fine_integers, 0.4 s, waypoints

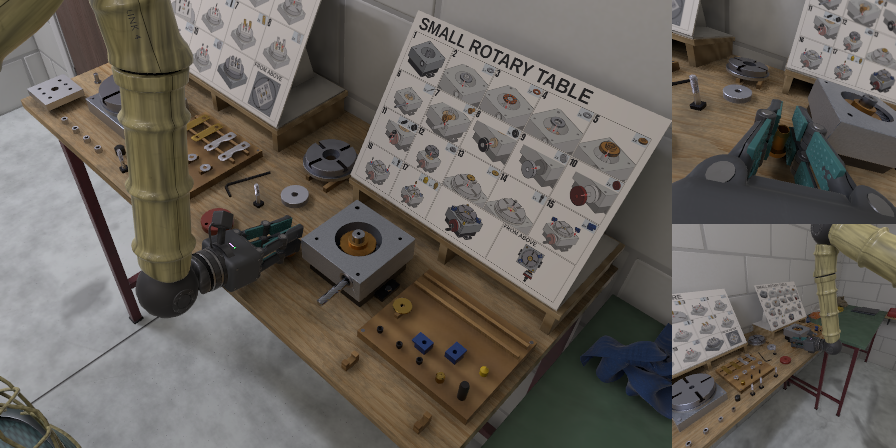R 664 -424 901, 96 -8 -25, -8 -100 0, 17. Base. Camera 181 -946 1650, 53 45 -71, 65 -76 0
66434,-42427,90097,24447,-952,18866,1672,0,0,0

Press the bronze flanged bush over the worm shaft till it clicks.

65217,-42890,94094,25124,-996,18042,933,6,0,4
